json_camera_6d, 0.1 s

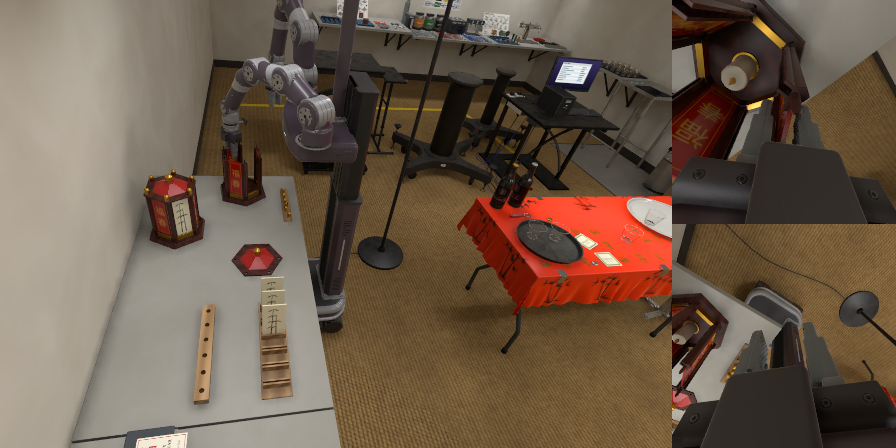R -303 -601 1884, -13 76 63, 56 -47 68, 40. L -484 -328 1758, -13 77 62, -74 -49 46, 26. Base. Camera 1105, 13 -76 -63
{"right": {"position": [-0.303, -0.601, 1.884], "rotation": [-0.818, -0.442, 0.368, 0.561, -0.471, 0.681], "gripper": 0.040}, "left": {"position": [-0.484, -0.328, 1.758], "rotation": [-0.658, 0.399, -0.639, -0.741, -0.494, 0.455], "gripper": 0.026}, "base": [0.000, 0.000, 0.000]}

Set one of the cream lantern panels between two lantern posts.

{"right": {"position": [-0.303, -0.601, 1.884], "rotation": [-0.818, -0.441, 0.368, 0.561, -0.470, 0.682], "gripper": 0.040}, "left": {"position": [-0.484, -0.328, 1.758], "rotation": [-0.658, 0.399, -0.639, -0.741, -0.494, 0.455], "gripper": 0.026}, "base": [0.000, 0.000, 0.000]}
